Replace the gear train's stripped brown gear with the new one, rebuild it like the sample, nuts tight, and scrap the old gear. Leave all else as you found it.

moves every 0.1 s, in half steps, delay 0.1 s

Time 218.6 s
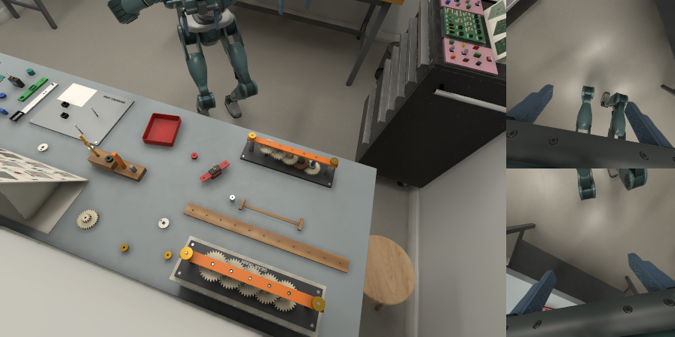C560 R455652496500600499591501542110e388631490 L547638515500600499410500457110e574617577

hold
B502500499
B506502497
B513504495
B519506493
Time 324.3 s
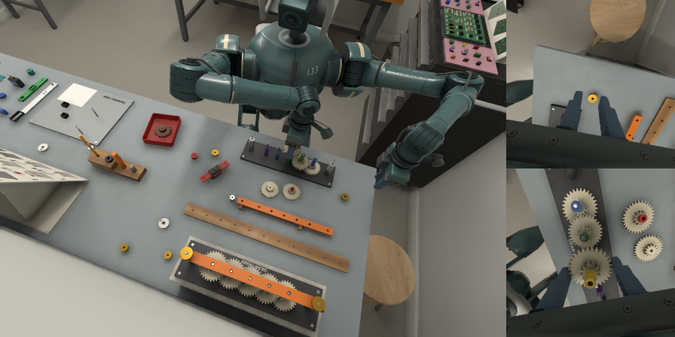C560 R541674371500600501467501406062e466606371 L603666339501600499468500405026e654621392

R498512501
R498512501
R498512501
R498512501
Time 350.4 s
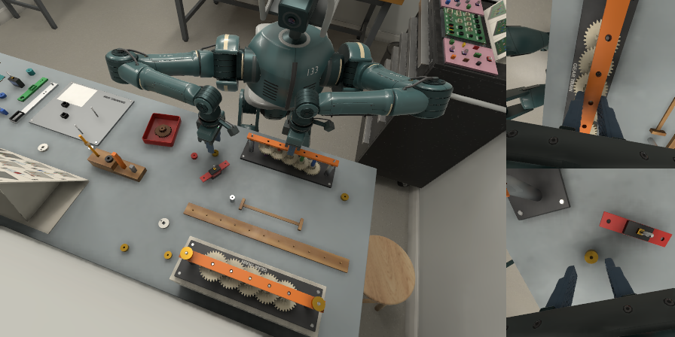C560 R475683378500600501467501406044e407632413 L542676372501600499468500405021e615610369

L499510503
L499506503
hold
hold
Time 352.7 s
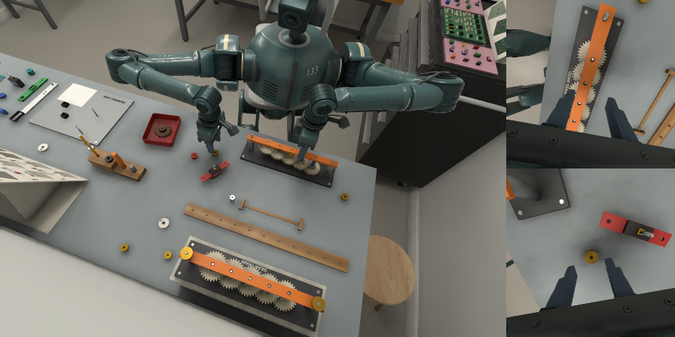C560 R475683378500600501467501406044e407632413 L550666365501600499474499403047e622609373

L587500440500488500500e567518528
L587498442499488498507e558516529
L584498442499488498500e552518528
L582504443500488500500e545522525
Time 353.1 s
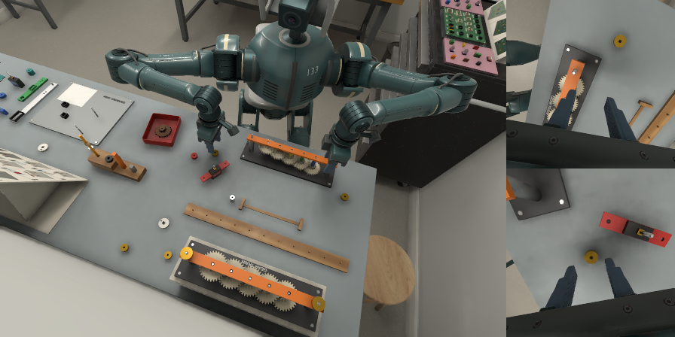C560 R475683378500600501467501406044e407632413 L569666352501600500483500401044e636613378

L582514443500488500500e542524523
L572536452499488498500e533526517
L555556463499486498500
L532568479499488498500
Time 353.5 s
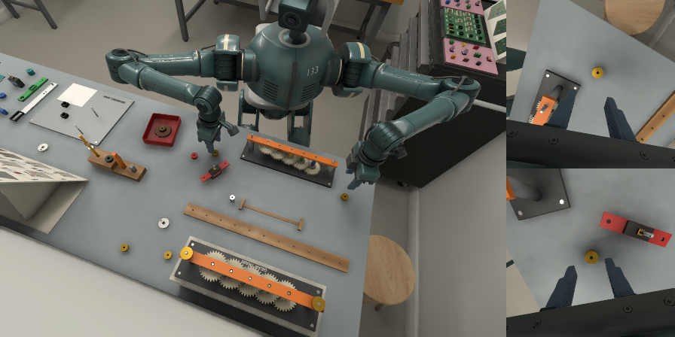C560 R475683378500600501467501406044e407632413 L584670342501600500491500400044e645618383

L511568491500490500500
L501544497
hold
hold
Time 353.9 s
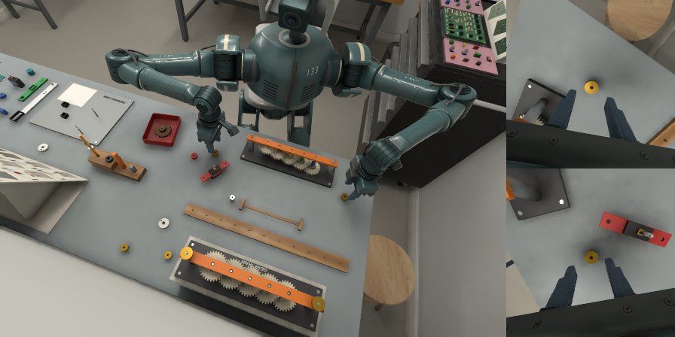C560 R475683378500600501467501406044e407632413 L588682339501600500498500400044e647624383

hold
R499520498 L501520497
R497540499 L502542496
R497550499 L503550498
R500546500 L502546499
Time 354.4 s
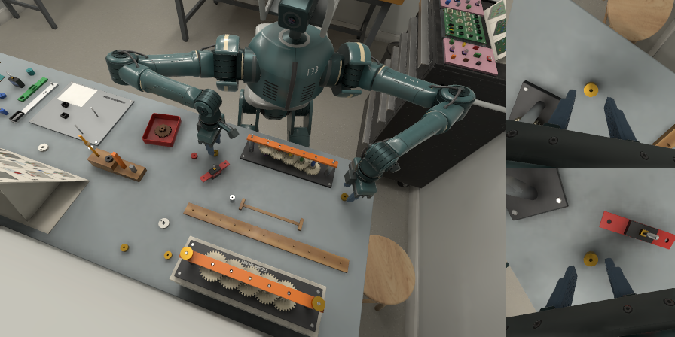C560 R475687378500600501467501406044e407634413 L588687339501600500498500400044e647626382

R501536502 L500536500
R500524500 L498526501
R500512500 L500514500
hold
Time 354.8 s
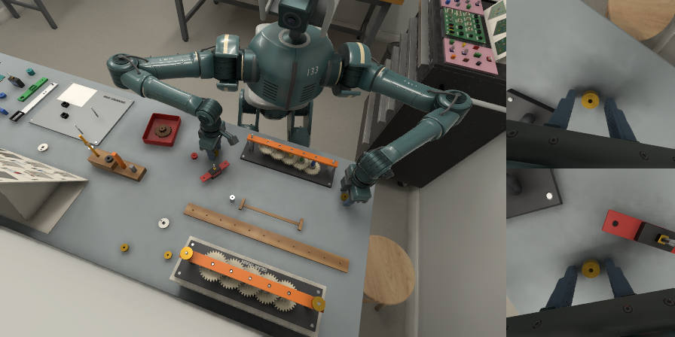C560 R475695378500600501467501406044e407636413 L588695339501600500498500400044e648630381

L500500500
R500500500500500500460 L500498500500500500460
R500500500500500500460 L500498500499500498460
R500500500500500500461 L500500500500500500460
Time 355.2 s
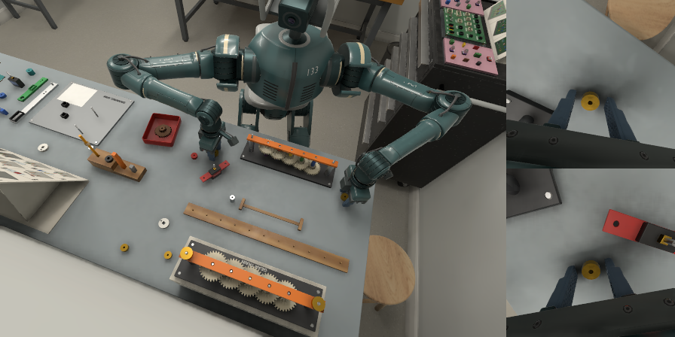C560 R475696378500600501467501406043e407636413 L588695339501600500498500400044e648630381

L500500500500500500465
hold
hold
hold
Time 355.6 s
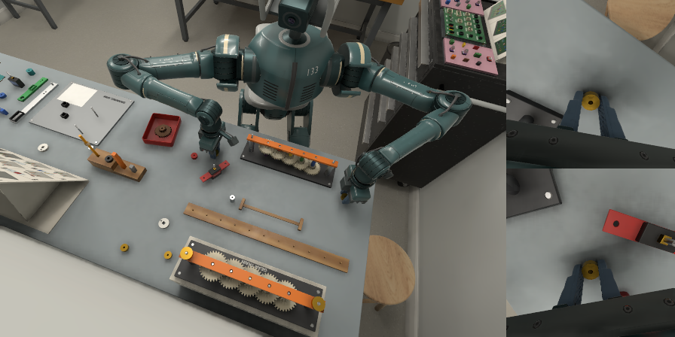C560 R475696378500600501467501406023e407636413 L588695339501600500498500400025e647630381

hold
R500476500500490500500 L500480500500492500500
R500450500500474500500 L500458500500480500500e499476506
R500426500500442500500 L499440498500452500500e498466508
R500412500500412500500 L499432498500424500500e496464508
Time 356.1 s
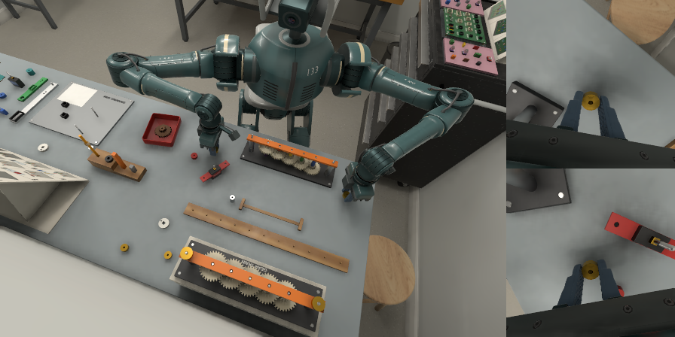C560 R475689379500600501481501402023e407635413 L588689339501600500509500400025e647628382

R502404499500398500500 L500426500500408500500e495462511
R503406501500396500500 L500422500500404500500
R510426501501406502500e513466484 L496430508500402500500
R523450499501418502500 L491442518500402500500
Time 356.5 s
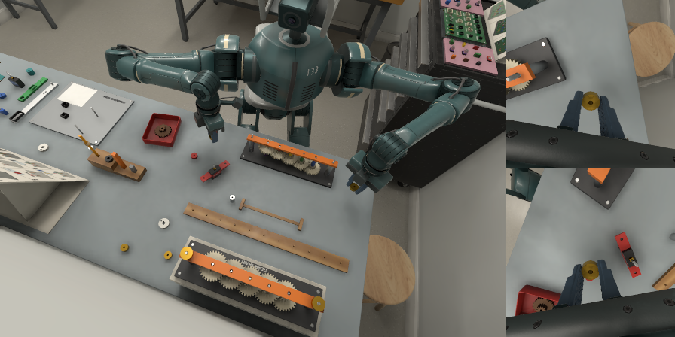C560 R475669379500600500552500415023e408629413 L587673340501600500570500429025e646620384

R550474500501414502500 L483456528500404500500
R576492502500402500500 L477466537500404500500e492466513
R593500506502396499500 L470480549502402499500e491462516
R596502511502396499500 L463490560502402499500
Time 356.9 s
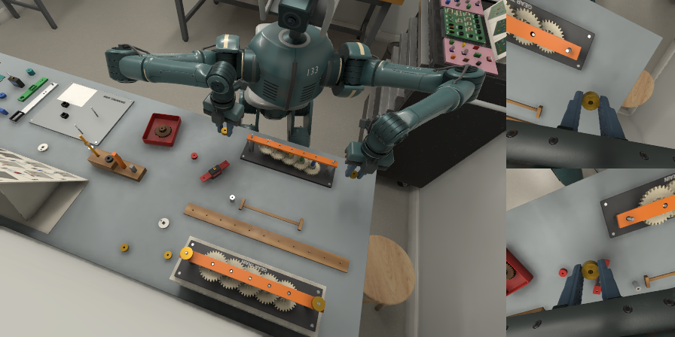C560 R487664380498600500594501467023e414622403 L582664346501600501600499493025e645612387

R592502516499398498500e572474424 L463498563500404500500
R584504518499402498500e570482432 L467502558501408502500
R558518514502418499500e549500451 L477514542501420502500
R526530507502438499500e522516471 L487524523500436500500
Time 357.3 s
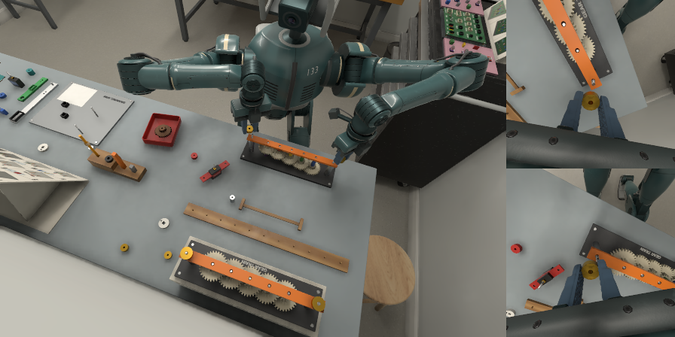C560 R505665384499600499592501539023e429616386 L574664358500600501582500558025e643605390

R506522501499466498500 L492518510500462500500
R501508502
R500500500500500500500
hold
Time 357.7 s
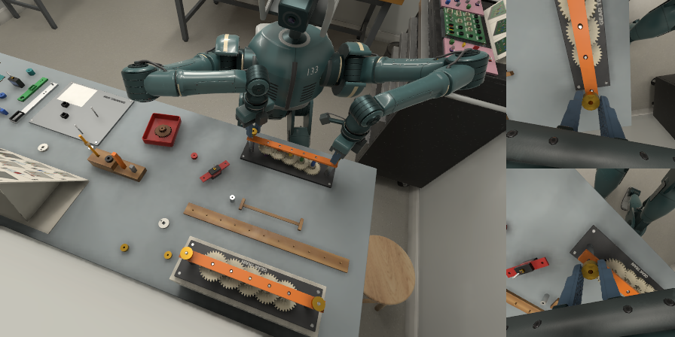C560 R507669384500600499582501558023e432619382 L572667360500600501566500575025e642603390

L500500500
R499502498 L501502502
L501504502
R499506498 L500508500
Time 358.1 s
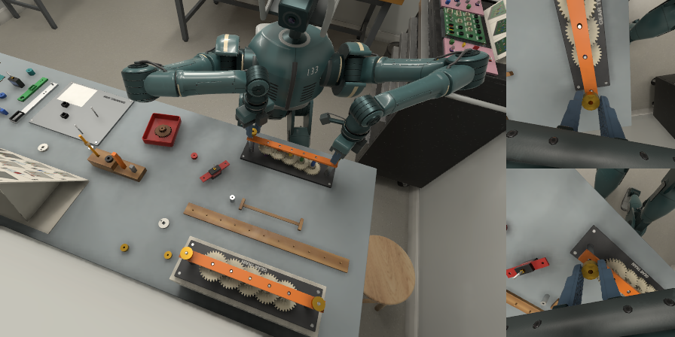C560 R507669384500600499582501558023e432619382 L573668360500600501566500575025e642603390

R499510498 L500510500
R500512500 L500512500
R500512500 L500512500
R500510500 L501512502
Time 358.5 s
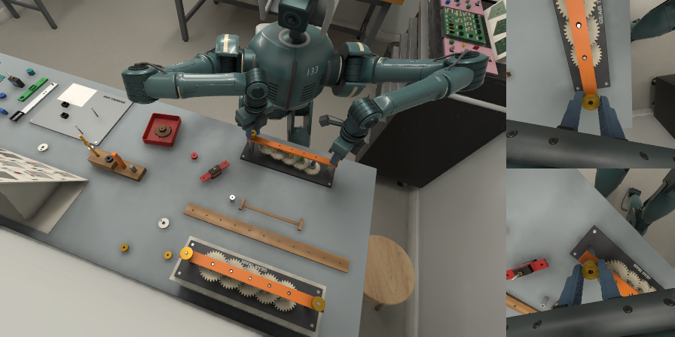C560 R507671384500600499582501557023e432620381 L573670360500600501566500575025e642604389

R500510500 L501512502
R500512500 L500512500
R500510500 L498508501
R500500500 L500500500
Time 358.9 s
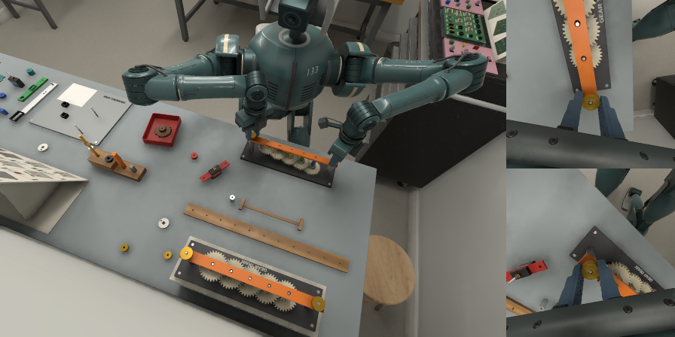C560 R507673384499600499582501557023e432621381 L573672360500600501566500575025e642605389

hold
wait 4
R502502499500546500500 L500502500500546500500
R502502499500592500500 L500502500500592500500
R500502500500610500500e499476513 L501502502500608500500
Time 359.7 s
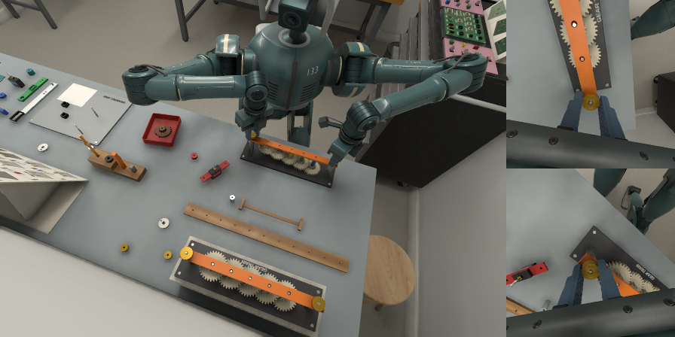C560 R507673384499600499589501546023e432620381 L573672360500600501575500566025e643606388

R500502500500612500500 L499502503500612500500e506520491
R500502500500612500500 L499502503500612500500
R500502500500612500500 L499502503500612500500
R500502500500612500500e502476513 L499502503502612499500e503518493
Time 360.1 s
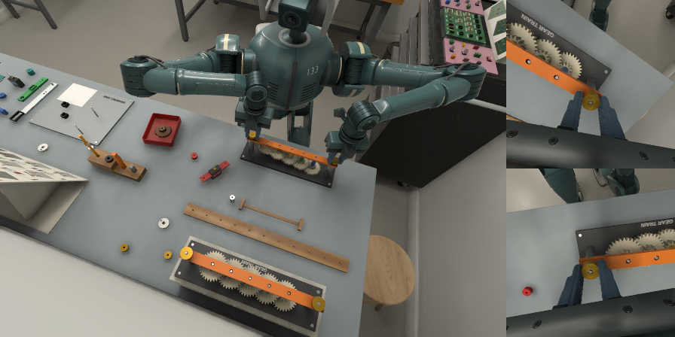C560 R507673384499600500594501467023e432615384 L573672361500600501599500490025e644611386

R500502500500614500500 L499502503502612499500
R500502500500612500500e503472515 L499502503500612500500
R500502500500612500500 L501502502500612500500
R502500499500612500500 L501502502502612499500
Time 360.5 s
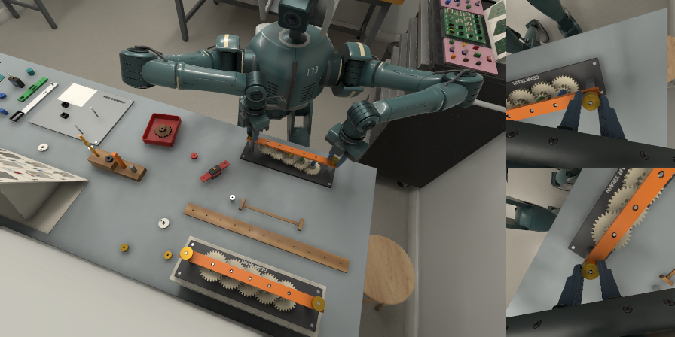C560 R508673383499600501539501408023e432610387 L574672361501600500560499420025e645615385

R502500499500612500500e508470516 L501502502502612499500e501514494
R502500499500612500500 L501502502500612500500
R502500499500612500500 L501502502500612500500
R502502499500612500500e509468518 L501502502500610500500
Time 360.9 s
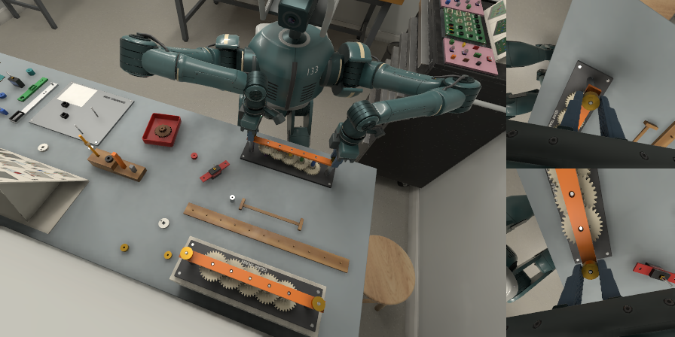C560 R508673382500600501467501406023e433604390 L575672361501600499491499400025e646619383

R502502499500612500500 L501502502500612500500
R502502499500612500500 L501502502500612500500e499512496
R501502497500612500500 L501502502500612500500
R501502497500612500500e518464524 L501502502500612500500
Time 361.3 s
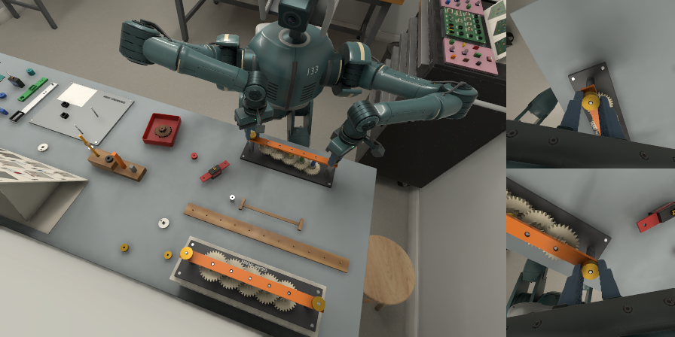C560 R507673382501600501404501470023e435598394 L575672359500600499415499448025e646623382

R501502497500612500500 L501502502500612500500
R499502498500612500500 L501502502500610500500e501512497
R499502498500612500500e514480514 L501502502500610500500
R499502498500612500500 L501502502500612500500
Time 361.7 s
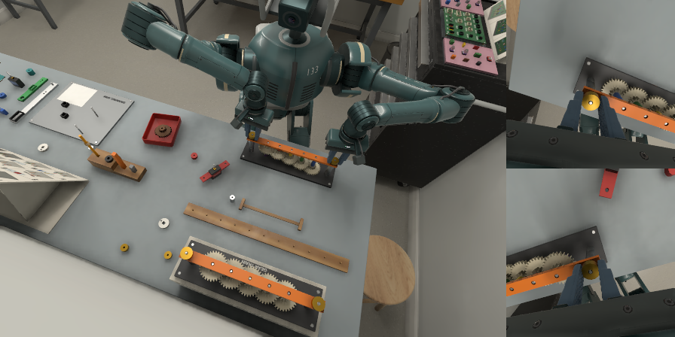C560 R506673382501600500414501551023e439590399 L575672359499600499404499527025e646626381

R499502498500606500514 L501502502502606499514
R499502498500566500509 L501502502502566499507
R499500498500524500500 L500500500500524500500
R500500500 L500500500
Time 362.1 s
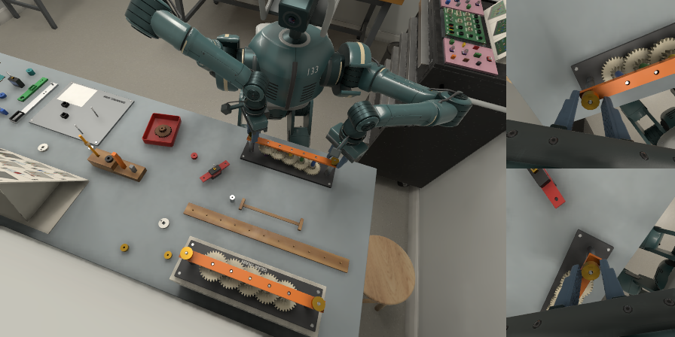C560 R506673383501600499464501593029e442586403 L574673359499600500441499581034e646629380

hold
hold
R501500502500452500500 L500500500500450500500
R501500502500406500500 L500500500500402500500e499482506
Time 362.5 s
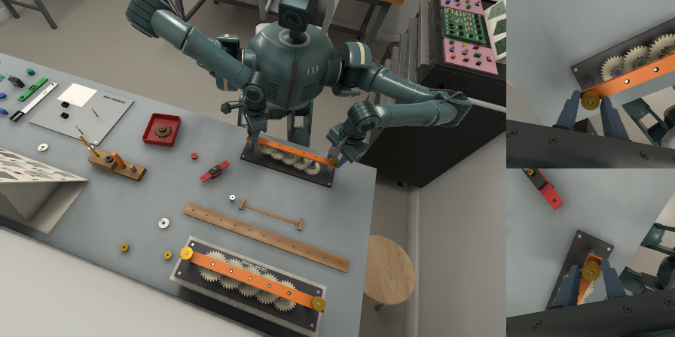C560 R506673383501600499468501595032e442586403 L574673359499600500445499584032e646629380

R500500500500388500500 L499500498500384500500
R502500499500388500500 L499500498500384500500
R503500501500388500500 L500500500500382500500e499482506
R501502502500386500500 L500500500500382500500
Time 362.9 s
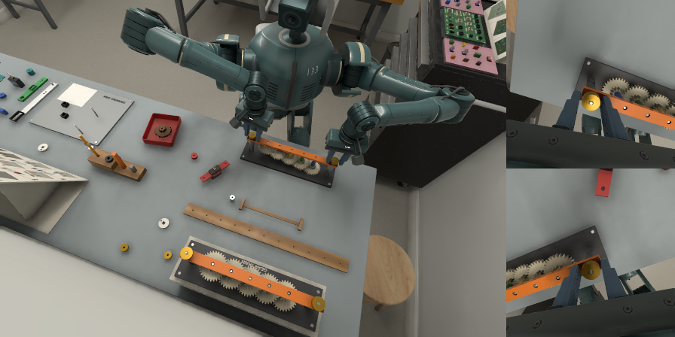C560 R507673382501600500407501538032e438593397 L575673359499600499400500510032e646626381

R500502500498386501500e488530479 L500500500500382500500
R500500500500388500500 L499500498500382500500
R500500500500388500500 L499498498500384500500e499482506
R500500500500386500500 L500500500500384500500
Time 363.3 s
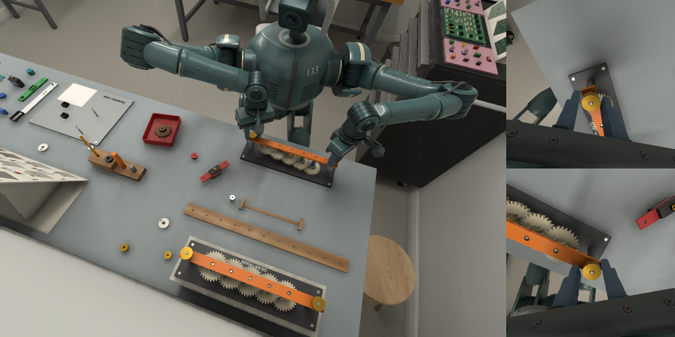C560 R507673382500600501406500466032e435600392 L576673360500600499422500438032e646622382

R500500500500386500500e492526484 L500500500500382500500
R500500500500388500500 L500500500500382500500
R500500500500388500500 L500500500500384500500e496478508
R500500500500386500500 L498500501500382500500
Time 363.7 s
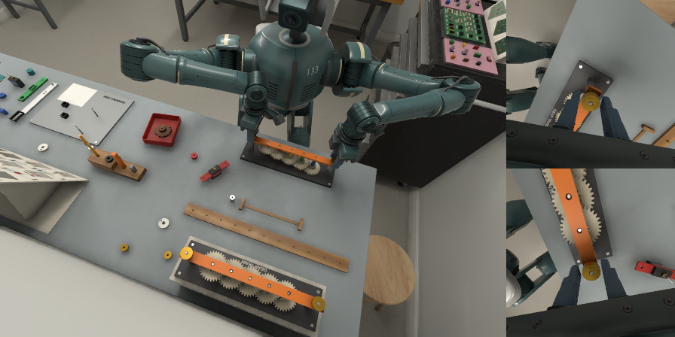C560 R508673383500600500473500404032e433607388 L575673361501600500508500400032e646619383

R500500500500388500500e495524489 L498498501500382500500
R500500500500388500500 L500500500500384500500
R500500500500388500500 L500500500500384500500e496478508
R500500500500388500500 L500500500500382500500
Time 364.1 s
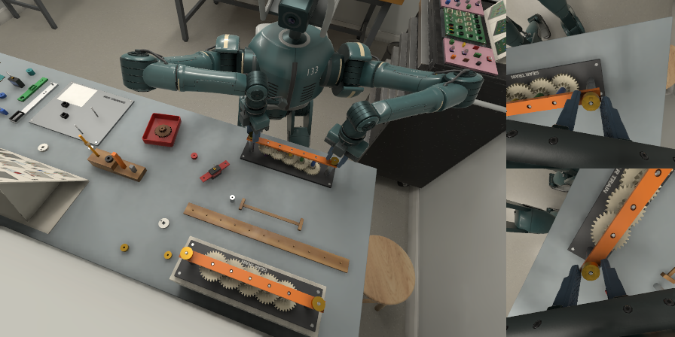C560 R508673383500600500554500416032e432613385 L574673362501600501581500442032e645615385

R500502500500388500500e501524487 L500500500500384500500
R500502500501386502500 L500500500500384500500
R500500500500386500500e502520489 L500500500500382500500e491476511
R500498500500386500500 L500500500500382500500
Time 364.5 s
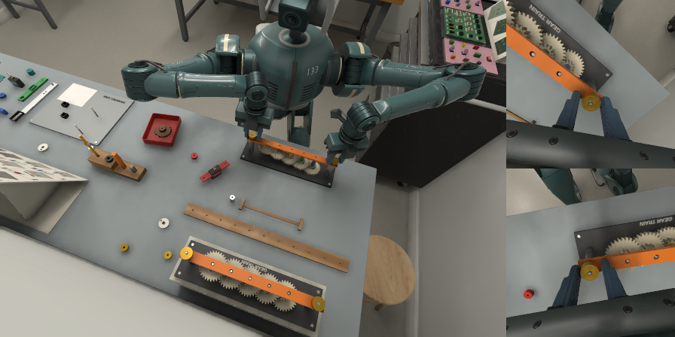C560 R508673384499600500599501484032e432618382 L573673361500600501597500524032e644610387

R500500500500388500500 L500500500500384500500
R500500500500388500500e502522489 L500500500500382500500e488472511
R500500500500388500500 L500500500502382499500
R498500501500394500468 L500500500500392500468
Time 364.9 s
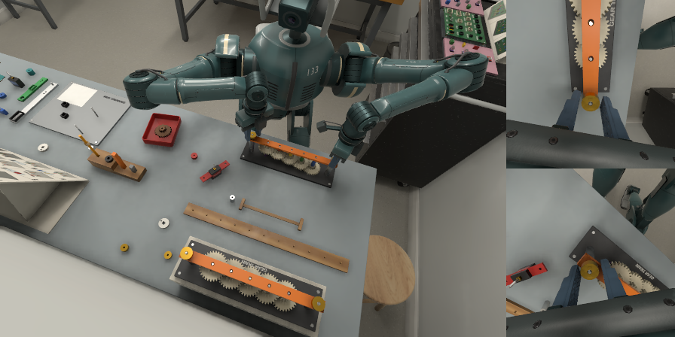C560 R507673384500600499578500562032e432623380 L572673360499600501543500590032e642605389

R499502498500434500500 L500500500500432500500
R500500500498476501500e500498500 L500500500500474500500
hold
R501500502500508500500 L501500502500508500500
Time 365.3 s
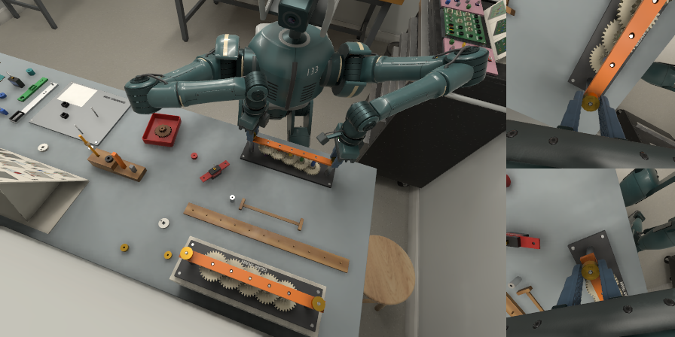C560 R506673383500600499547501588024e432627379 L573673359499600500503500600025e641601390

R501500502500550500500 L500500500500550500500
R501500502500594500500e498478508 L500500500500596500500e508518490
R501500502500616500500 L500500500500616500500
R501500502500620500500 L500500500500620500500
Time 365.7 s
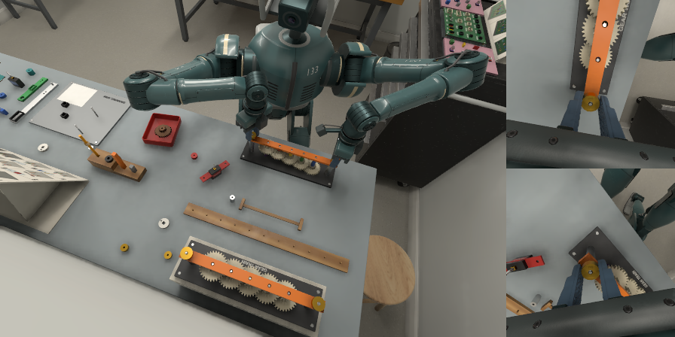C560 R506673384500600499575501566024e432624380 L572673360499600501538500592025e642604389

R503500501502620499500e499474513 L500500500500620500500
R503500501502622499500 L500500500500620500500e506520491
R503500501500622500500 L500500500500620500500
R503500501499620498500 L500500500500620500500
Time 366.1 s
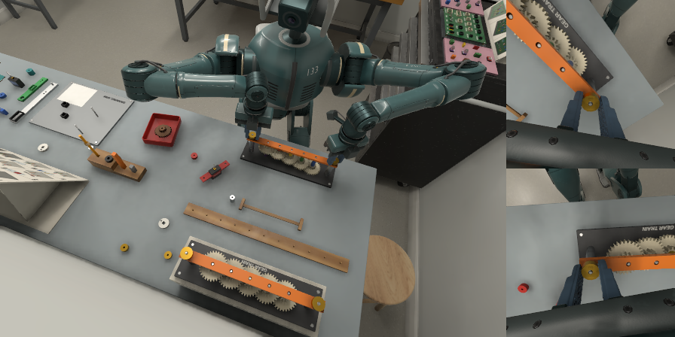C560 R507673384499600500596501473024e432618382 L573673361500600501598500518025e644609387

R503502501499620498500e502474513 L499500498500620500500
R503502501500620500500 L499500498500620500500
R503502501499620498500e503470515 L499500498500620500500e503516493
R503500501499622498500 L499500498500620500500
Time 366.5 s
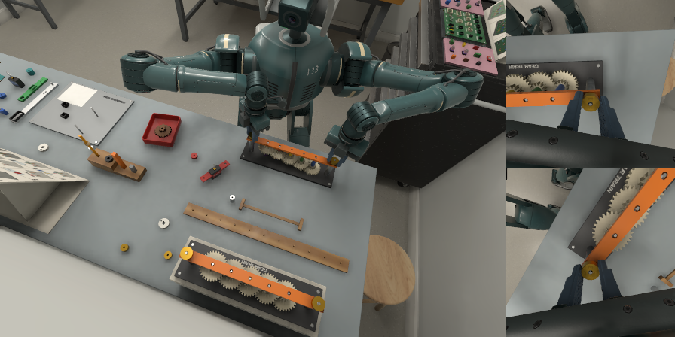C560 R508673383499600500549501413024e432613385 L574673362501600501583500444025e645614385

R503500501499622498500 L497500499500620500500
R504500499499620498500e507468517 L498500501500620500500e501516494
R504500499499620498500 L498500501500620500500
R503500501499620498500 L498500501500620500500
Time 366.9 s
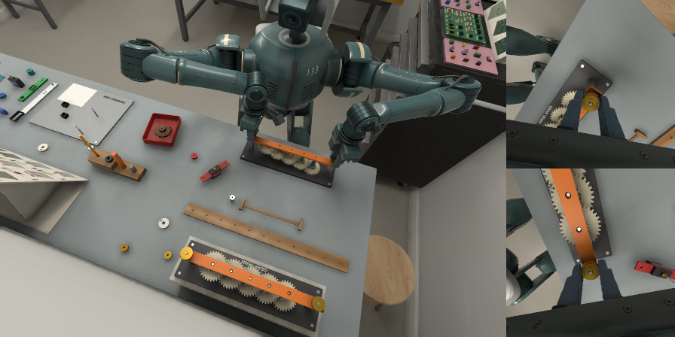C560 R508673382499600501463500407024e433607388 L575673361502600500508500400025e645618383

R503500501499622498500e511466519 L498500501501620502500e501516494
R503500501500622500500 L498500501501620502500
R503500501500620500500e514464522 L498500501501620502500
R503500501500620500500 L498500501500622500500
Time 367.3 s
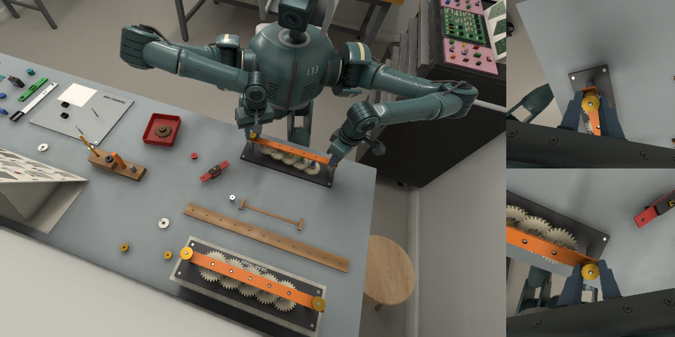C560 R507673382500600500405500470024e435600392 L576673360501600499428500431025e646622382

R503502501500622500500 L498500501500620500500e499510496
R503502501499622498500 L498500501501620502500
R503502501499620498500e523458528 L499500503500620500500
R503502501500620500500 L499500503500620500500
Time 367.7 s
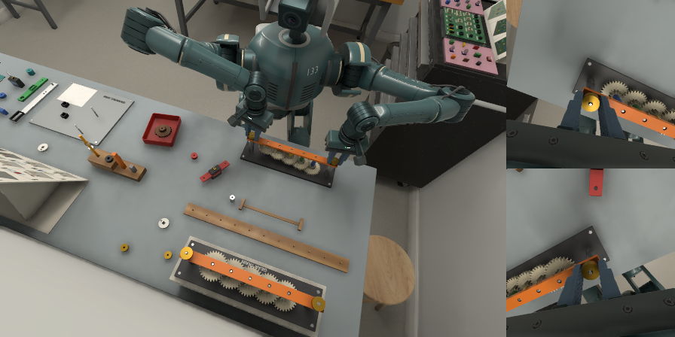C560 R506673382501600500423501564024e438593397 L575673358499600499403500524025e646625381

R503502501500622500500 L499500503502622499500
R503500501500614500514 L499500503502614499515e497510495
R500500500499570498509 L501500502500570500507
R500500500500526500500 L501500502500526500500
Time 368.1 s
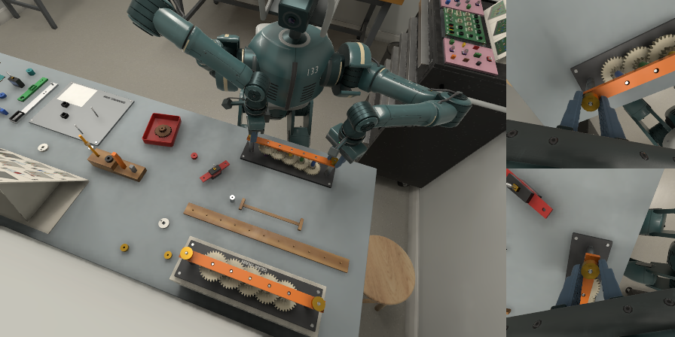C560 R506673383500600499496501600030e444585403 L573673359499600500452500588030e646629380

R500500500500504500500
hold
hold
R500500500500450500500 L500500500500450500500
